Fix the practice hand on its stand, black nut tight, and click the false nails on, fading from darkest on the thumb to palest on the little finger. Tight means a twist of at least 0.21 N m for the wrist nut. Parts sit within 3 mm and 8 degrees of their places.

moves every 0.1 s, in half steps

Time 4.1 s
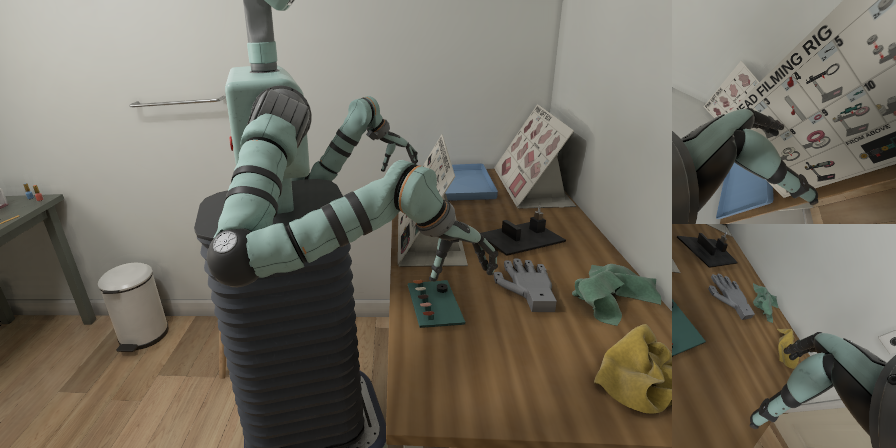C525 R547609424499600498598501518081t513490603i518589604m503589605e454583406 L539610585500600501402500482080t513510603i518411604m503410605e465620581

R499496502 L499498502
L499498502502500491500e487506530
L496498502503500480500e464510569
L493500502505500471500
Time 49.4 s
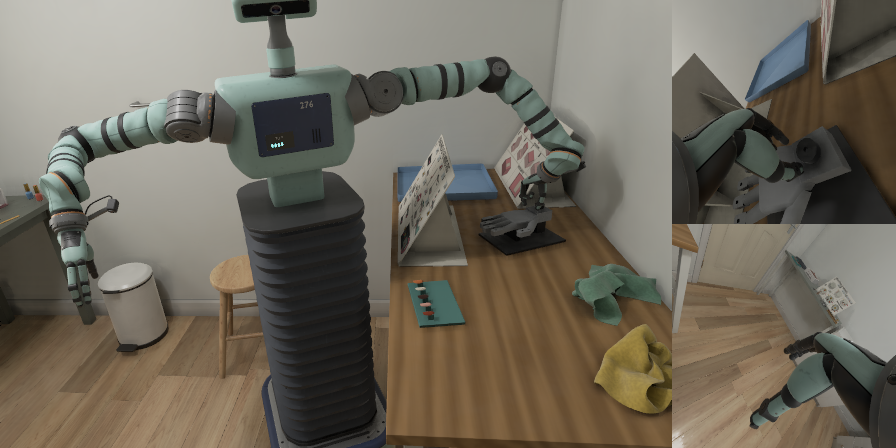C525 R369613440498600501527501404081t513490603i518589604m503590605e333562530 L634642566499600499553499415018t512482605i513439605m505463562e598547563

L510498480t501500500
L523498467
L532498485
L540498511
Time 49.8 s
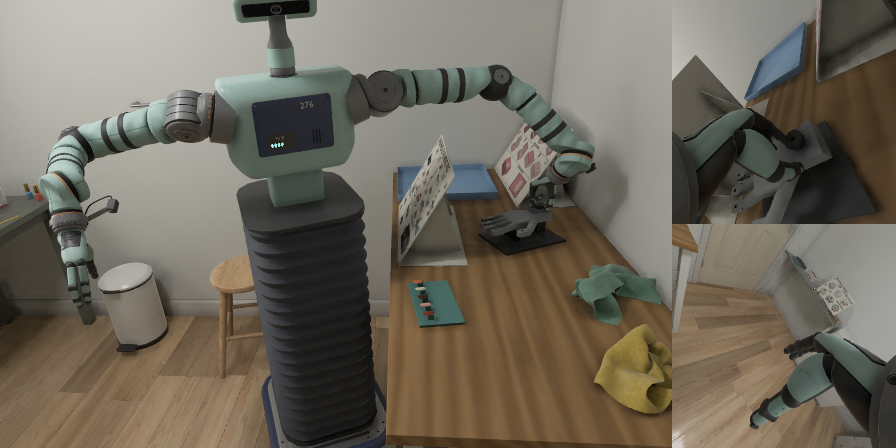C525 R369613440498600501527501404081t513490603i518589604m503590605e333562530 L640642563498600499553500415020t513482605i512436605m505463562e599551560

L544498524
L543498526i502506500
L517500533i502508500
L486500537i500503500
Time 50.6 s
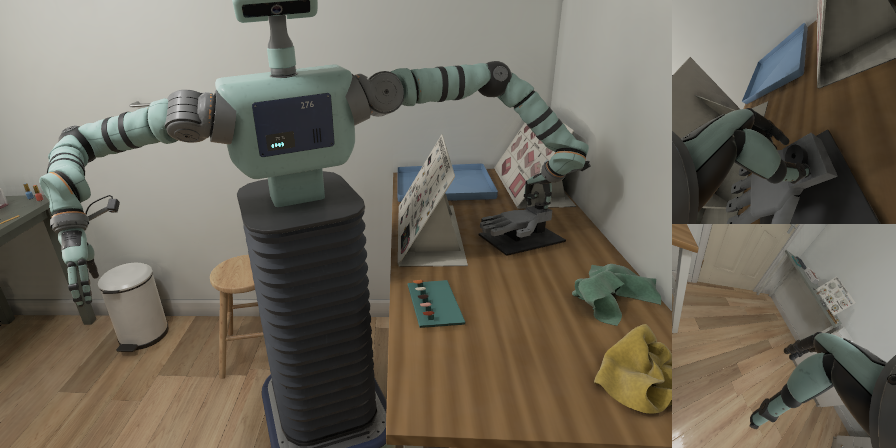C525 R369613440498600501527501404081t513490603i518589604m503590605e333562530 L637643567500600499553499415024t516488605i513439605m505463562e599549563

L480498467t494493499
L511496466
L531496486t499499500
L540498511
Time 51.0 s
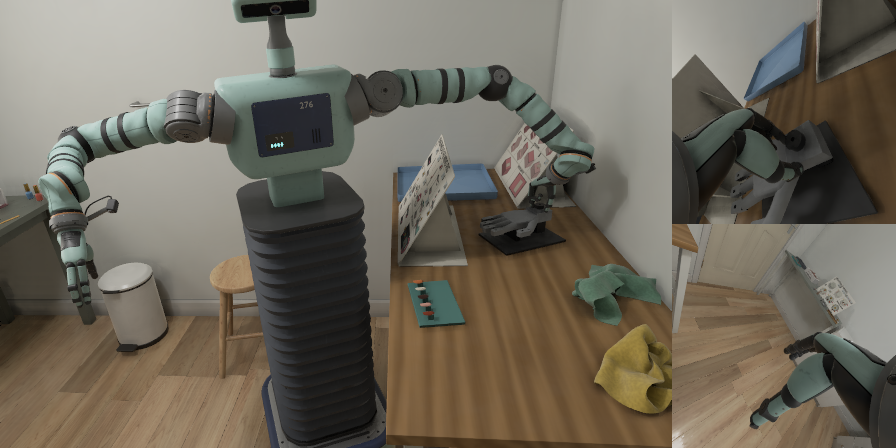C525 R369613440498600501527501404081t513490603i518589604m503590605e333562530 L639642563499600499553500415019t512482604i512437606m505463562e599552561

L544498522t501501500
L544498524i501505500
L517498531i501508499
L485498536
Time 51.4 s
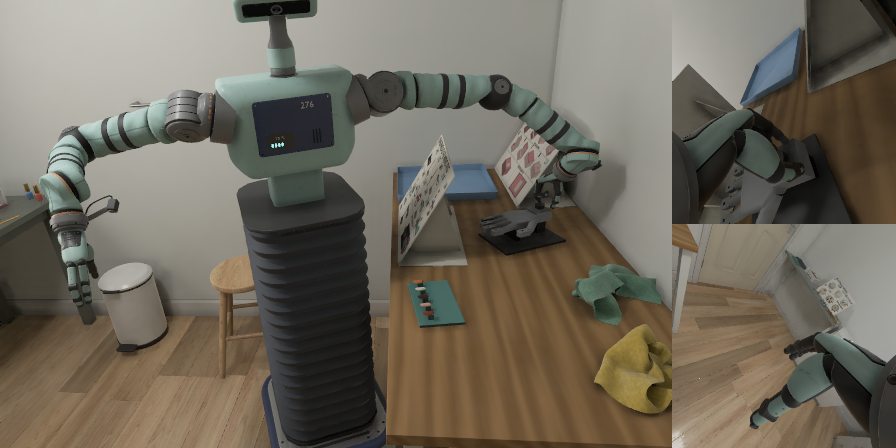C525 R369613440498600501527501404081t513490603i518589604m503590605e333562530 L645643569499600499553499415019t513483604i513439605m505463562e599557559

L465496516i500501500
L457494490
L456494478i500499500
L457498474t495497500
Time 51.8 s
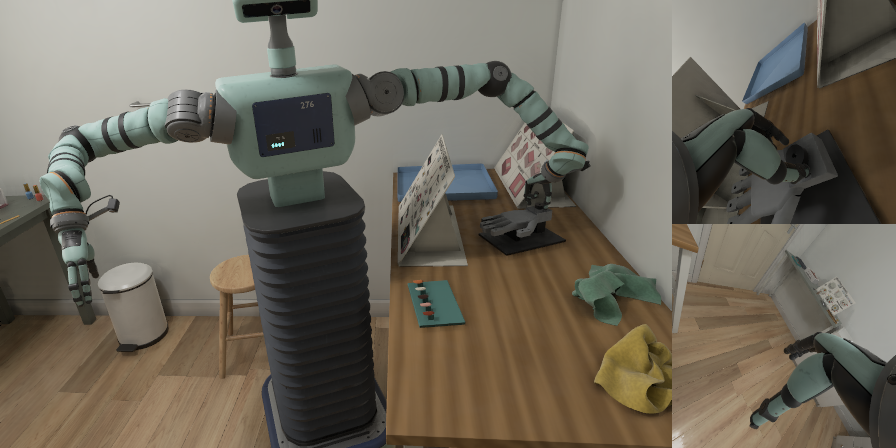C525 R369613440498600501527501404081t513490603i518589604m503590605e333562530 L637642567500600499553499415024t516488605i513439605m505463562e599549563

L480498467t494493499
L513498464
L531498486t500499500
L540498511
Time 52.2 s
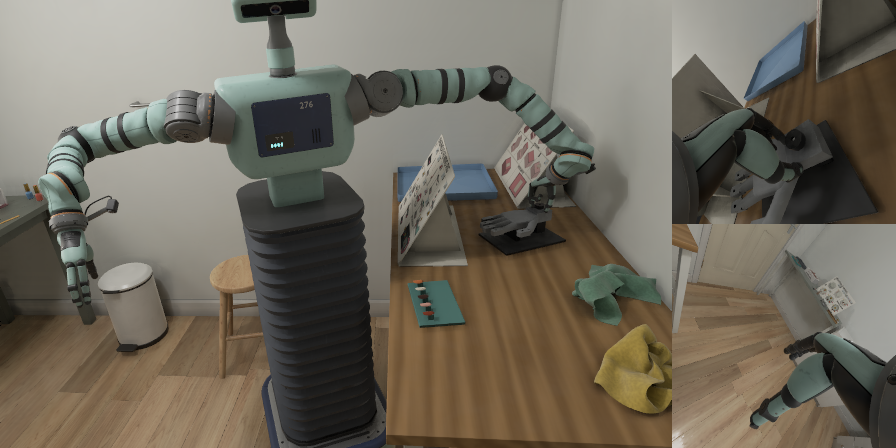C525 R369613440498600501527501404081t513490603i518589604m503590605e333562530 L639643563499600499553499415019t512482604i512437605m505463562e599552561

L546498523
L545496527
L518498532i502508500
L487496536
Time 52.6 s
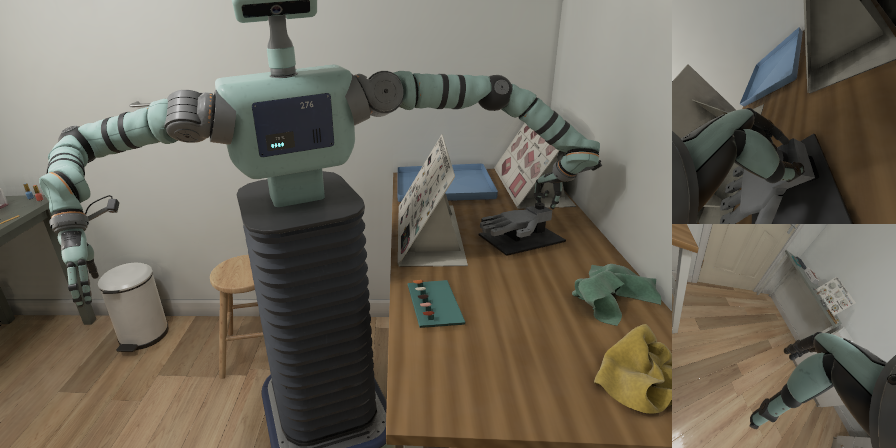C525 R369613440498600501527501404081t513490603i518589604m503590605e333562530 L645643569499600499553499415019t512483605i513439605m505463562e599558559

L468494515i500501500
L456494488
L453496479
L457498477
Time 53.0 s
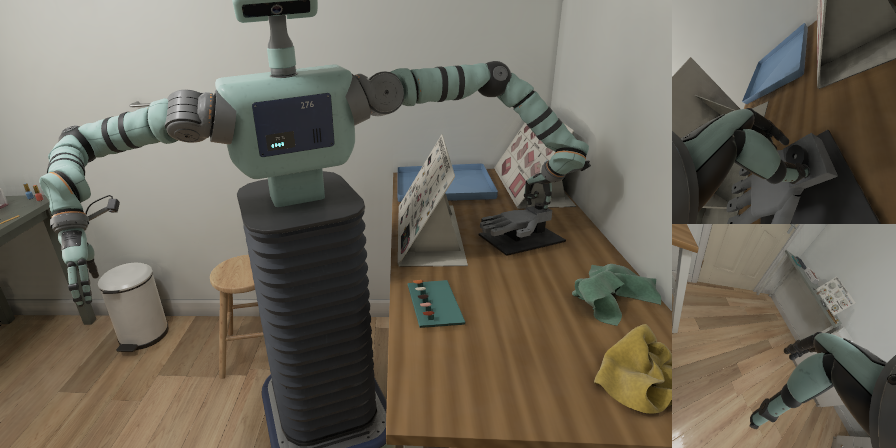C525 R369613440498600501527501404081t513490603i518589604m503590605e333562530 L637642567500600499553499415024t515488605i513439605m505463562e599549563

L480496470t495493499
L511496466
L532498485t500499500
L543500510
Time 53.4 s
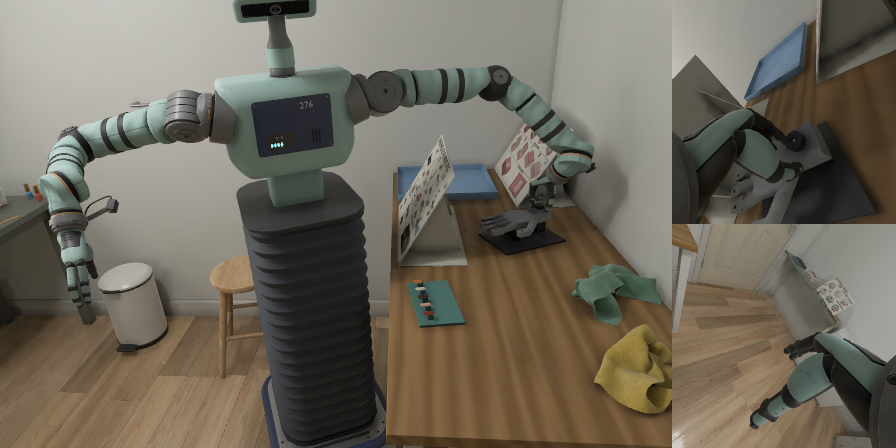C525 R369613440498600501527501404081t513490603i518589604m503590605e333562530 L640642563499600499553500415019t512482604i512436605m505463562e599552561

L545500520
L543500523
L517500531i501508500
L487498536i501503500
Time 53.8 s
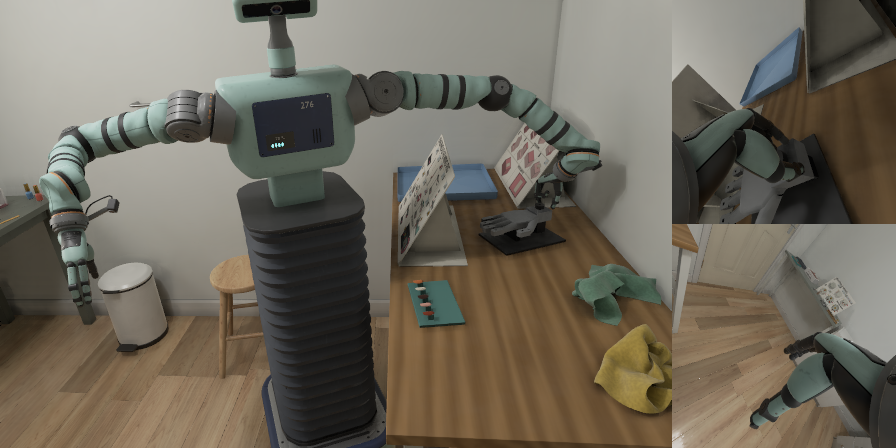C525 R369613440498600501527501404081t513490603i518589604m503590605e333562530 L645643569499600499553499415019t513483605i513439605m505463562e599558560

L468496515i500501500
L456494488i500499500
L453496479
L454500477
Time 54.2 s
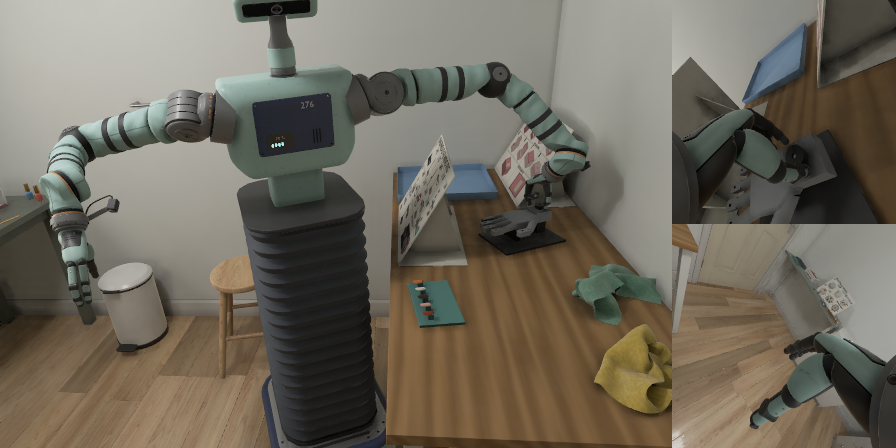C525 R369613440498600501527501404081t513490603i518589604m503590605e333562530 L637643567500600499553499415024t516488605i513439605m505463562e599550563

L469498488t495494499
Lt498495499
Lt500498500
hold
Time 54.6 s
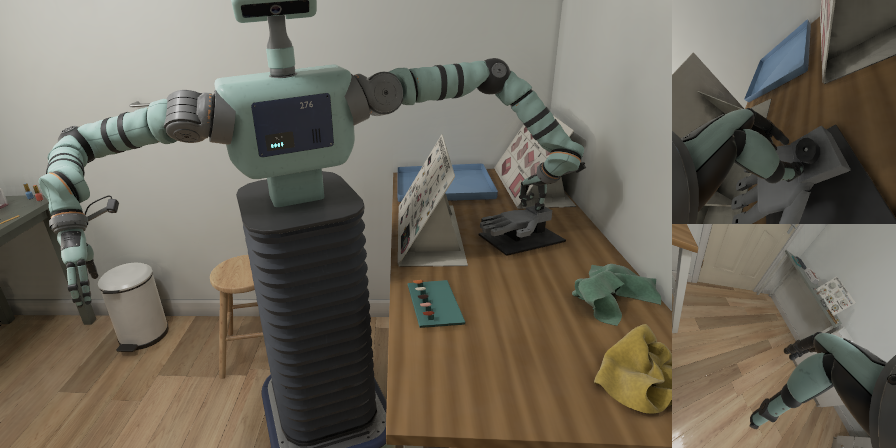C525 R369613440498600501527501404081t513490603i518589604m503590605e333562530 L634643567499600499553499415018t512482604i513439605m505463562e598548564

L502498494t500501500
L512498479
L523496467
L534496486
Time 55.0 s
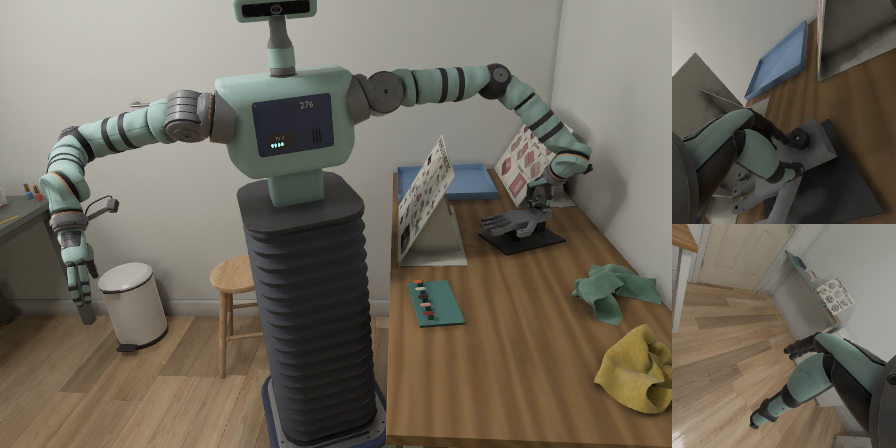C525 R369613440498600501527501404081t513490603i518589604m503590605e333562530 L638642562499600499553499415019t512483604i513439605m505463562e599551562

L541498512
L544498522i500501500
L546498523
L531498512i502510499
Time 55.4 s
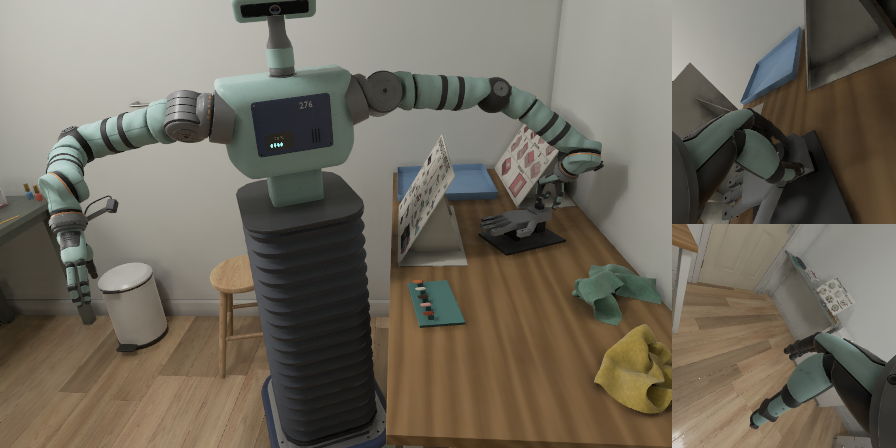C525 R369613440498600501527501404081t513490603i518589604m503590605e333562530 L646642566499600498553499415020t512483604i512437606m505463562e599559558

hold
L500498500i500501500
hold
hold
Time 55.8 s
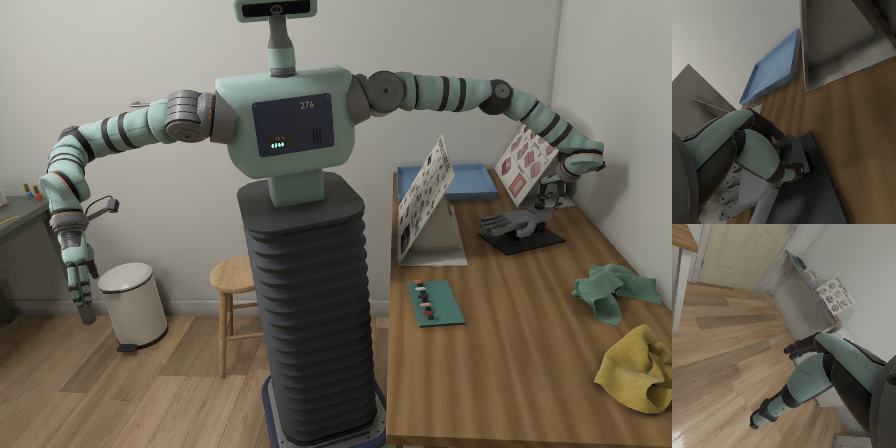C525 R369613440498600501527501404081t513490603i518589604m503590605e333562530 L647643566499600499553499415019t512483604i513439605m505463562e599560558

hold
L499496502
L499496502502500501500
hold
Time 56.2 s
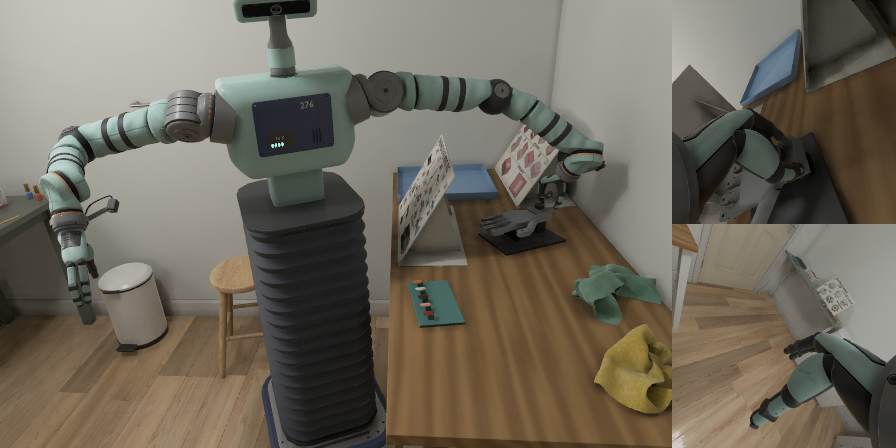C525 R369613440498600501527501404081t513490603i518589604m503590605e333562530 L647642567499600499553500415019t512483604i513439605m505463562e599560558

hold
L484496501
L470496500498498499500
L466496501498496499500
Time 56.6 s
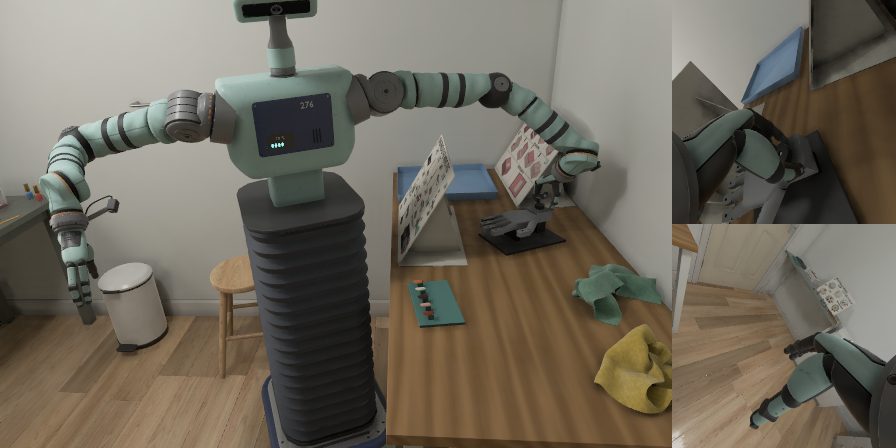C525 R369613440498600501527501404081t513490603i518589604m503590605e333562530 L643642566499600499554499416019t512483604i513439605m505463562e599556560

L469496501
L482496501
hold
hold
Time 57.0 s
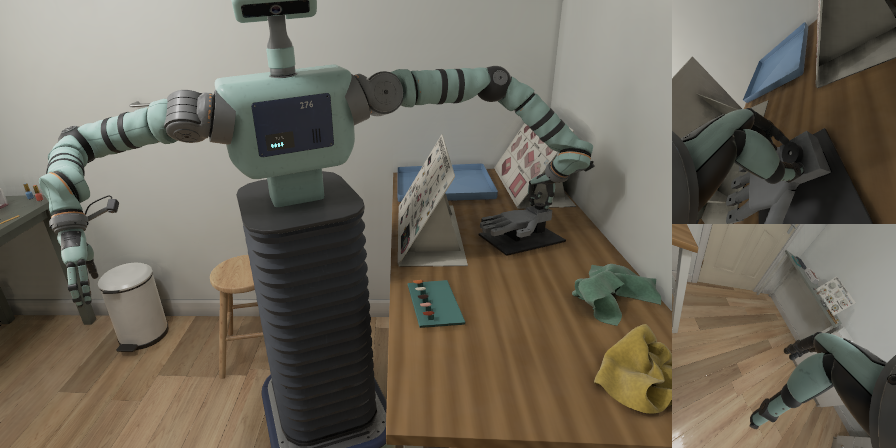C525 R369613440498600501527501404081t513490603i518589604m503590605e333562530 L640642567499600499554499416019t512483604i513439605m505463562e599552562

hold
hold
hold
L498498499t500495500i500505500
Lt500490500
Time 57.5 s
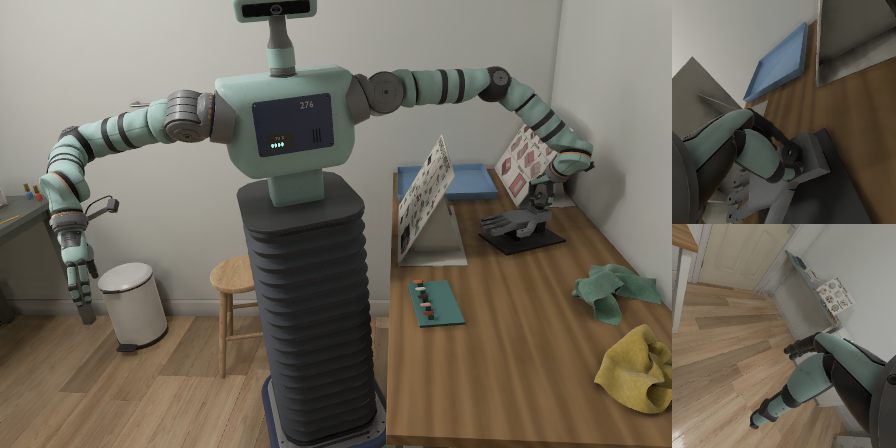C525 R369613440498600501527501404081t513490603i518589604m503590605e333562530 L640643566499600499554499416016t512481604i513441605m505463562e599553562

L500498500i500506500
Lt500502500
Lt502488496i502514496m500500499
Lt503474490i504527489m500500497
Lt505464483i507534482
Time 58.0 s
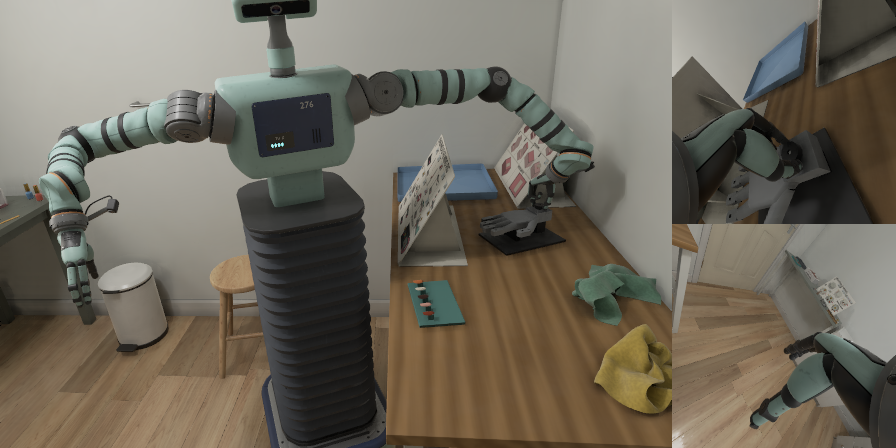C525 R369613440498600501527501404081t513490603i518589604m503590605e333562530 L640643566499600499554499416012t512478604i514445605m505463561e599553562

Lm500500497
L502496501500504500500i503533482m500500497
L500496500500514500500
L497496500500524500500t506465483m500500497
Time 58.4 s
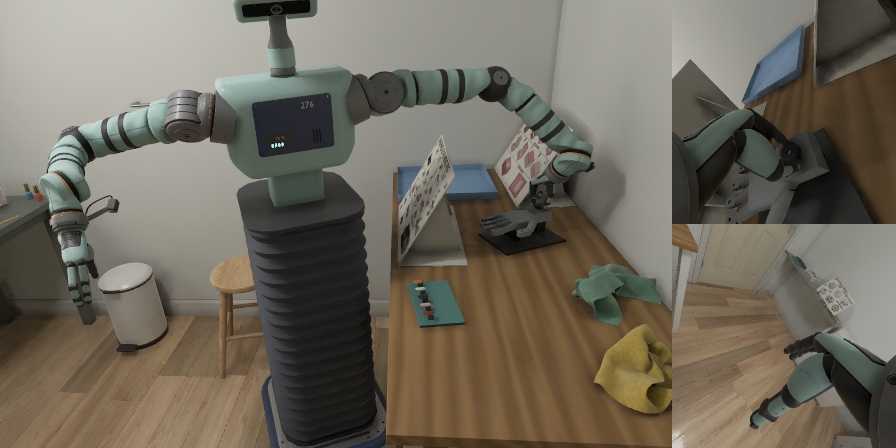C525 R369613440498600501527501404081t513490603i518589604m503590605e333562530 L640643566499600499550500413011t512477604i513445605m505463557e599552562

L497496500500530500500
L497496500500534500500
L497496500500536500500m500500498
L499496502500536500500
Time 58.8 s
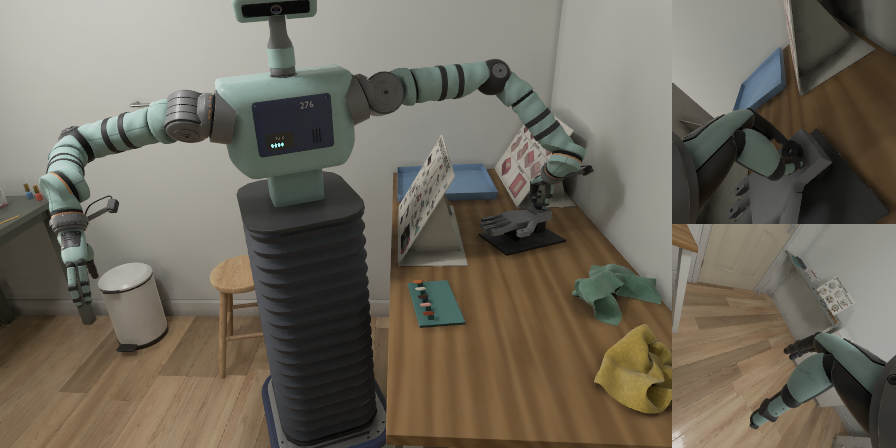C525 R369613440498600501527501404081t513490603i518589604m503590605e333562530 L640643566499600499527500404010t516477604i513445605m505463555e598548564

L500496503500536500500
L500496503500536500500t500466483m500499499
L500496503500536500500
L502496501500534500500
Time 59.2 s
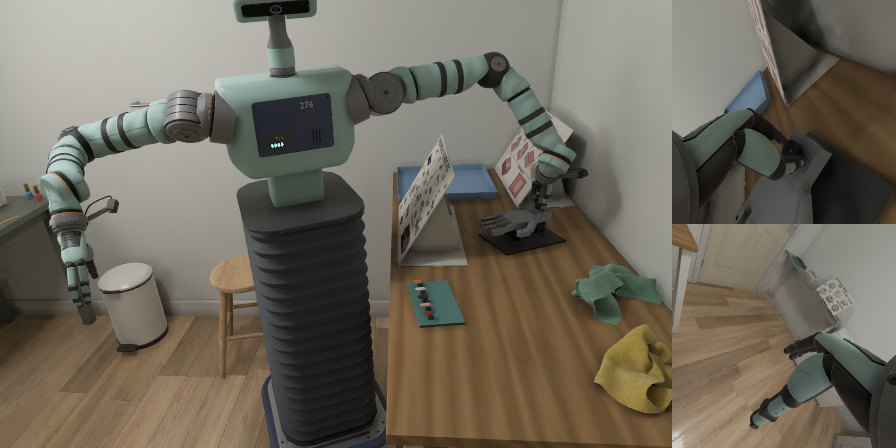C525 R369613440498600501527501404081t513490603i518589604m503590605e333562530 L640643566498600500499500400011t518477604i512445605m505463553e598543565

L502496501500532500500t498466484
L500496503500532500500
L502496501501532498500
L502496501501532498500
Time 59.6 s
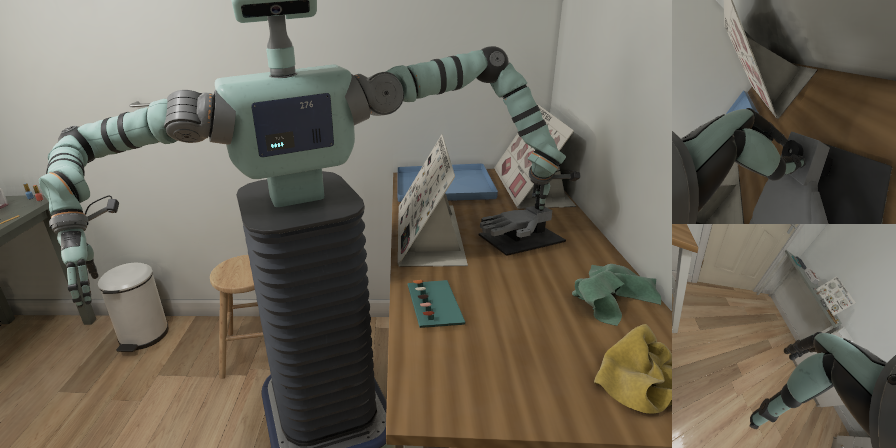C525 R369613440498600501527501404081t513490603i518589604m503590605e333562530 L640643567498600500475500403011t518477604i512445605m505462553e597540566

L502496501500530500500t497466484i507534482
L502496501500524500500
L502496501500516500500t495466484
L502496501500510500500
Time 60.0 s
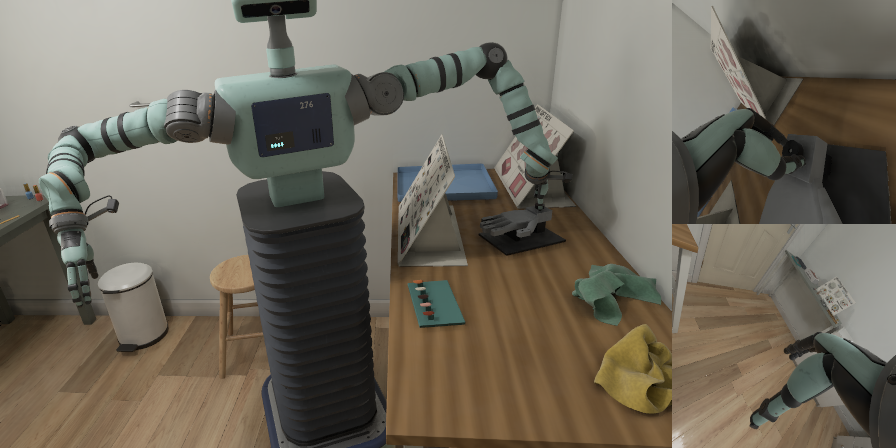C525 R369613440498600501527501404081t513490603i518589604m503590605e333562530 L640643567498600501458500409011t518477604i512445605m505462553e597538567

L502496501500510500500
L502496501500510500500
L502496501498510499500
L500498500500498500500t494466483i507534481
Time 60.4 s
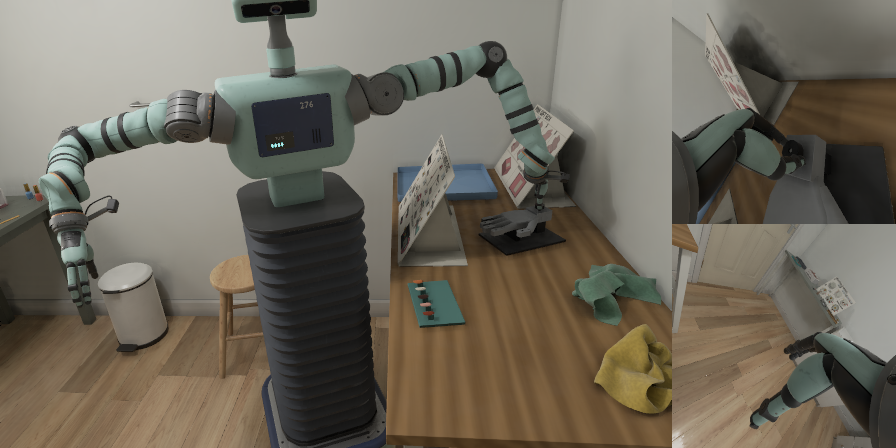C525 R369613440498600501527501404081t513490603i518589604m503590605e333562530 L640643567499600500452500412011t518477604i512445605m505462553e596537568

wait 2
Lt493466484
hold
Lt498474490i505527488
Lt497491497i502510497
Lt500501500i500499500
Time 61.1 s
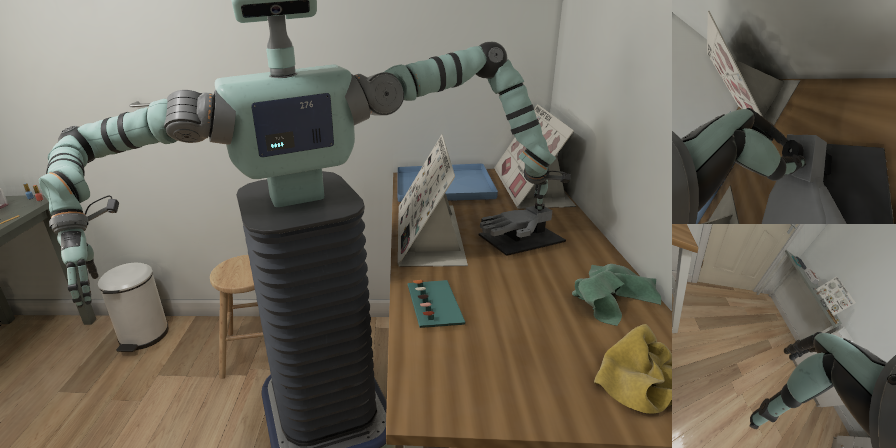C525 R369613440498600501527501404081t513490603i518589604m503590605e333562530 L640643567498600501455500411012t518478604i512444605m505462553e597538567

L500496500t499501500i500499500
Lt499501500i500498500
Lt499502500i500498500
Lt498506500i500495500m500500501
Lt496507500i501494500m500501505
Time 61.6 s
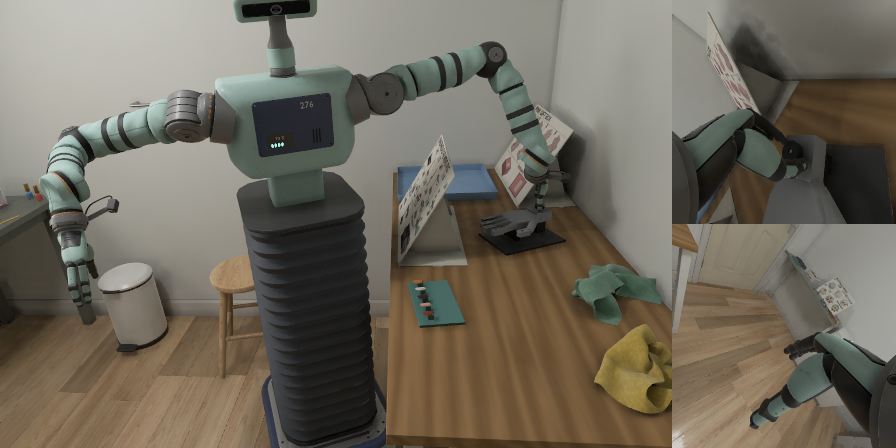C525 R369613440498600501527501404081t513490603i518589604m503590605e333562530 L640643567498600501454500411019t518483604i512439605m505462554e597538567

Lt496504500i501496500m500500505
Lt496501500i500499500m500500505
Lm500500505
hold
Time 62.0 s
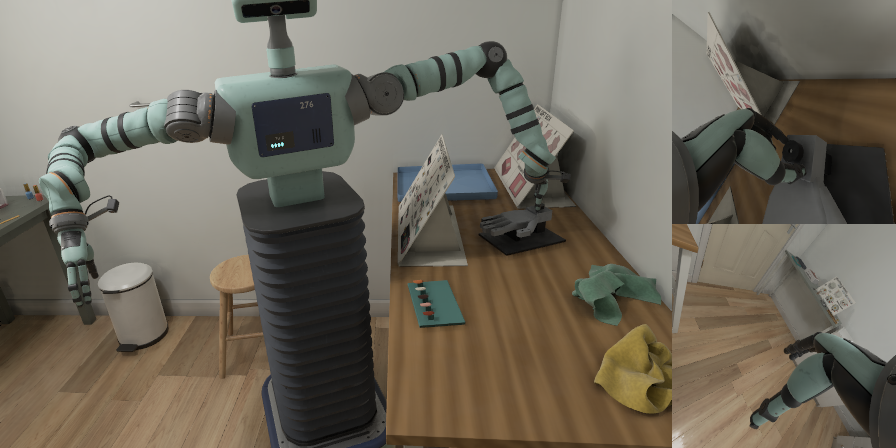C525 R369613440498600501527501404081t513490603i518589604m503590605e333562530 L640643567498600501454500411023t513485604i513437605m505463560e597538567

Lt499499500
Lm500500501
L500496500
L500492500
L500488500
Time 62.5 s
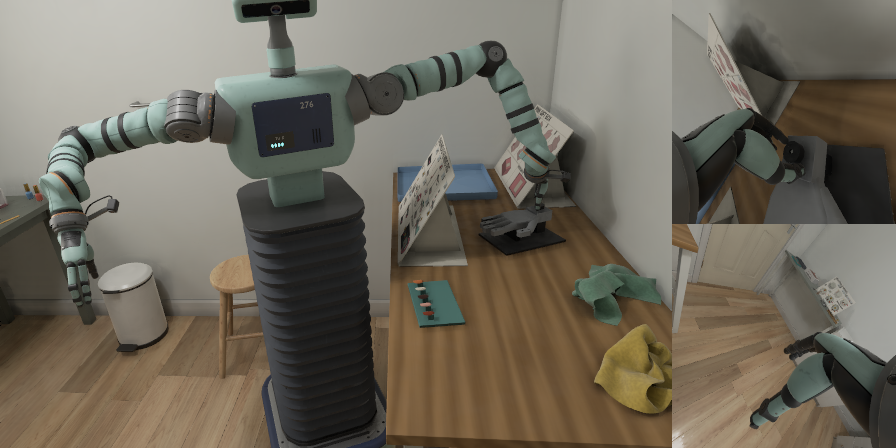C525 R369613440498600501527501404081t513490603i518589604m503590605e333562530 L640642567498600501454500411022t513485604i512437605m505463562e596537567

L500480500
L498472499
L489460491
L481448482500498500500
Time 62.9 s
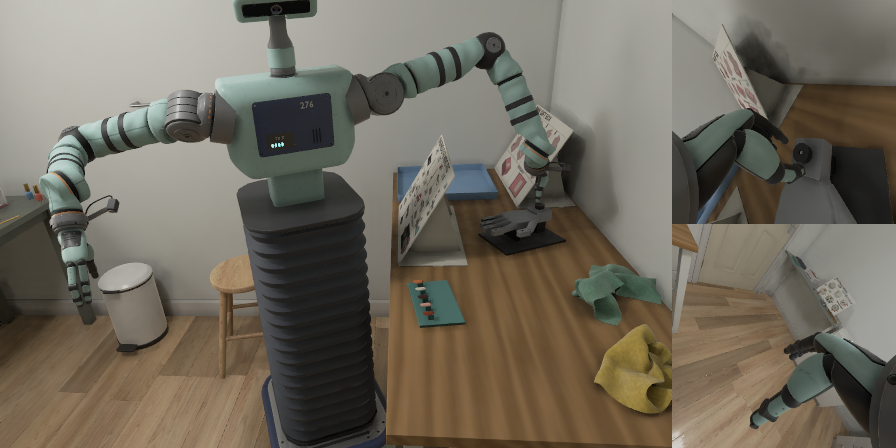C525 R369613440498600501527501404081t513490603i518589604m503590605e333562530 L638635565499600501454500411022t513485604i512437605m505463562e595532568

L469448468500496500500
L457458454500494500500
L446480443502492501500
L439500435502492501500
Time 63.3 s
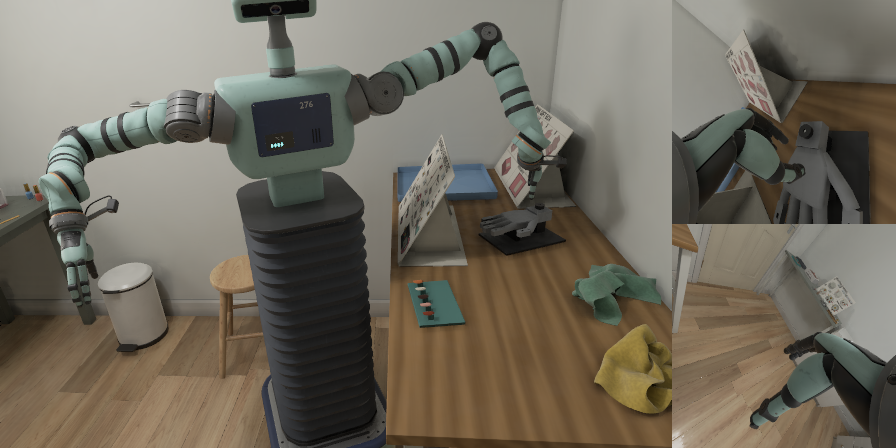C525 R369613440498600501527501404081t513490603i518589604m503590605e333562530 L628628555499600501458501409022t513485604i512437605m505463562e593526568

L437512428502490501500
L436516423500488500500
L433516423500490500500
L428514424500490503500
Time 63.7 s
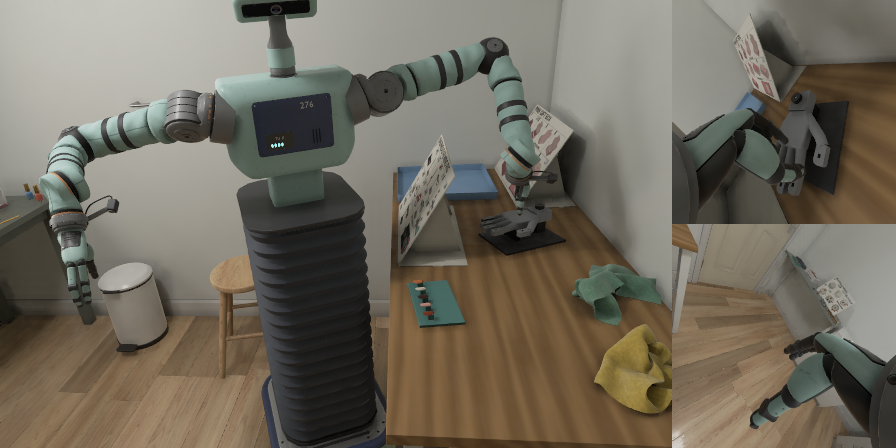C525 R369613440498600501527501404081t513490603i518589604m503590605e333562530 L613632538499600502466501406022t513485604i512437605m505463562e597535565

L430514423499490502500
L433514423500488500500
L424516416500488500500
L413520407500488500500
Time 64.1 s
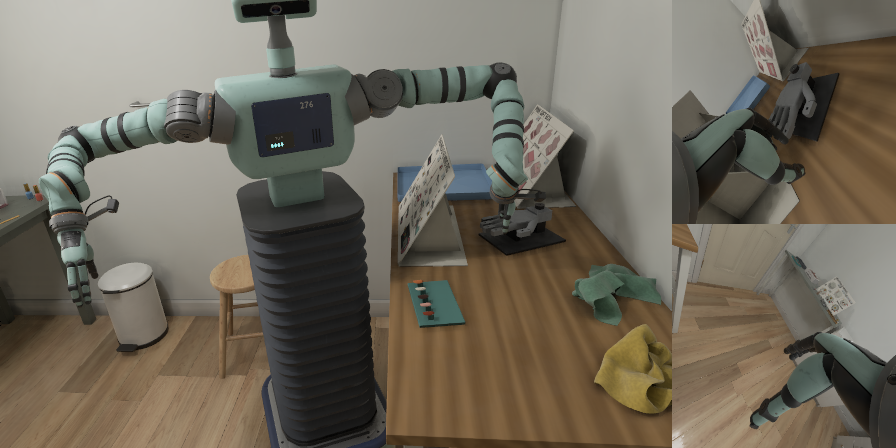C525 R369613440498600501527501404081t513490603i518589604m503590605e333562530 L597636519499600502474501403022t513485604i512437605m505463562e600550555

L402522401502486501500
L395524401502484501500
L396522409500486500500
L403516420500488500500
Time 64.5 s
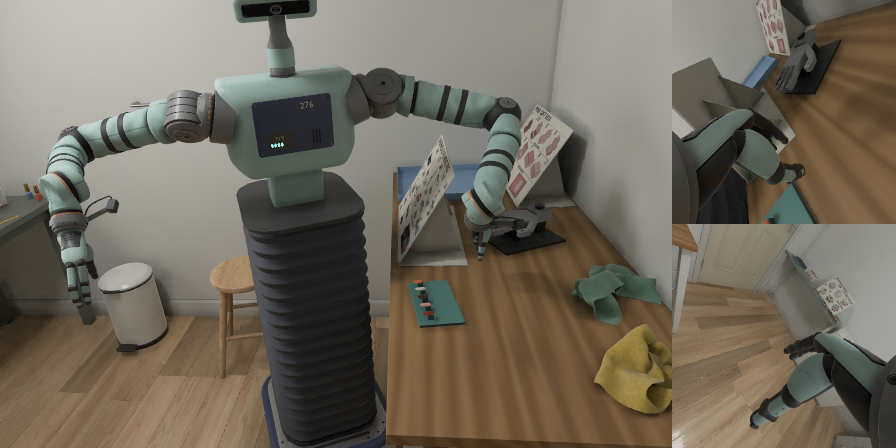C525 R369613440498600501527501404081t513490603i518589604m503590605e333562530 L574641497499600503485503401022t513485604i512437605m505463562e596567534

L413512430500488500500
L421512436500488500500e462534425
L425514437499490502500e458526427
L425514434497490500500
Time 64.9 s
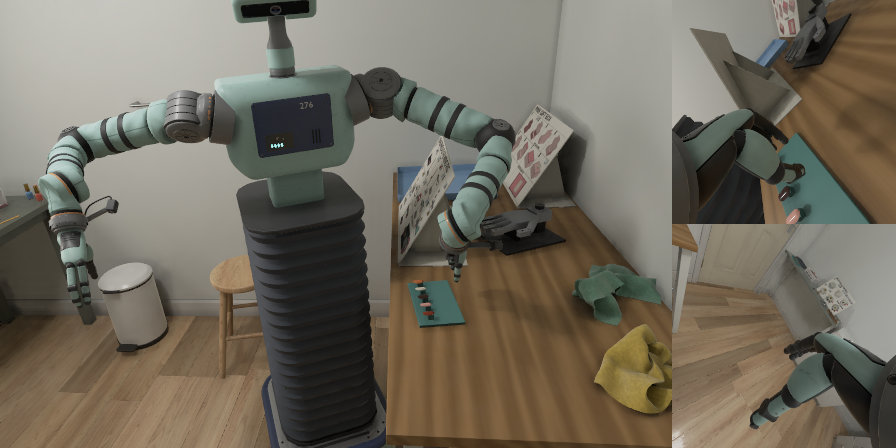C525 R369613440498600501527501404081t513490603i518589604m503590605e333562530 L556645482499600504494504400022t513485604i512437605m505463562e587576516

L428514439498490499500
L435516447499492502500
L446524456499494502500
L456530466497496500500
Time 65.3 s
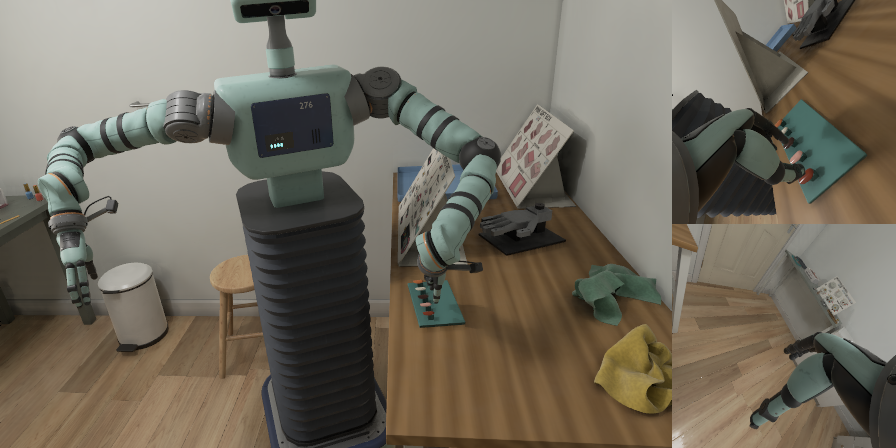C525 R369613440498600501527501404081t513490603i518589604m503590605e333562530 L542650470499600504500504400022t513485604i512437605m505463562e575582503

L470526477
L484516488
L495508496
hold
